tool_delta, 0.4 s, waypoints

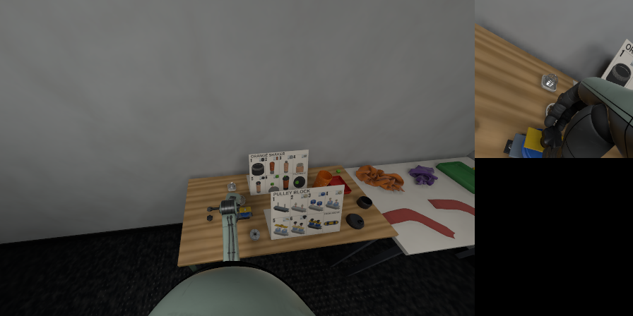R -38 867 477, 0 100 0, 15 0 99, 30, tips 14 31 148, 32 77 149, 9 83 150, -13 52 68. Base. Head -5 43. Camera 976, 0 69 73, 100 0 0

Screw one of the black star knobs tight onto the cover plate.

R497500500500500501511t500493499i499508500m500507500r500499503 B500500500
